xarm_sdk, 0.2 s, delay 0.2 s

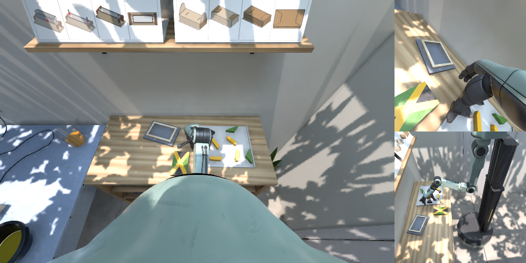R 560 35 114, 0 0 -100, 96 28 0, 99, tips 19 -2 149, 31 115 150, 8 116 149, -13 49 79. Base. Head 0 56. Camera 100 0 891, 56 0 -83, 0 -100 0
arm.set_servo_cartesian([559.5, 35.1, 113.9, 180.0, -0.1, 106.3])
arm.set_gripper_position(731)
arm.move_thumb(19.3, -2.5, 148.5)
arm.move_index(30.6, 115.2, 150.5)
arm.move_middle(8.4, 116.3, 149.5)
arm.move_ring(-13.3, 48.6, 79.5)
base.move(0.0, 0.0, 0.0)
head.move(-0.1, 56.0)

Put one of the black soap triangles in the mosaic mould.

arm.set_servo_cartesian([617.1, -14.6, 99.5, 179.9, -0.2, 111.2])
arm.set_gripper_position(579)
arm.move_thumb(19.6, 5.4, 148.5)
arm.move_index(30.8, 103.2, 150.2)
arm.move_middle(8.4, 101.9, 150.0)
arm.move_ring(-13.3, 47.8, 79.6)
base.move(0.1, 0.0, 0.0)
head.move(0.1, 56.0)
